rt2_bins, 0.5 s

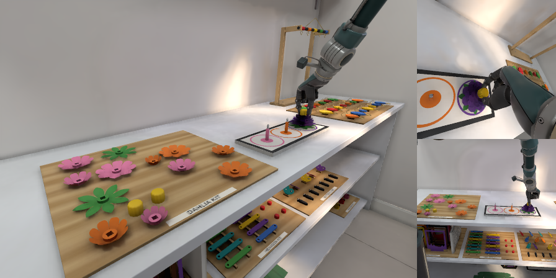R 264 -698 77, -2 0 -100, 71 -71 -1, 7, tips 7 32 124, 23 62 126, 7 45 69, -10 42 62, -21 40 56. Base. Camera 100 158 261, 54 -77 -35, -82 -57 -2

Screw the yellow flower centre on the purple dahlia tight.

0 128 128 128 128 128 128 221 128 117 130 124 139 130 128 128 128 128 128 128 128 128 128 128 128 128
